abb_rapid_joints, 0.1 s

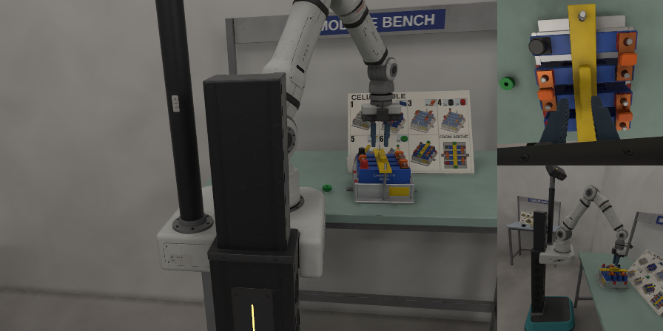R joints 36 26 111 0 43 -38, 454 -290 160, 0 0 -100, 4 -100 0, 26. Torso joints 573. Base. Camera -898 -154 532, 93 20 -31, 19 -98 -6
MoveAbsJ [36.3,25.7,111.1,0.0,42.9,-38.3], vmax, fine, tool0;
g_MoveTo 26.1;
Set_torso [573.0];
Set_base [0.0,0.0,0.0];

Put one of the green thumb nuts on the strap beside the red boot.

MoveAbsJ [32.1,21.9,115.2,0.1,43.2,-43.9], vmax, fine, tool0;
Set_base [0.1,0.0,0.0];
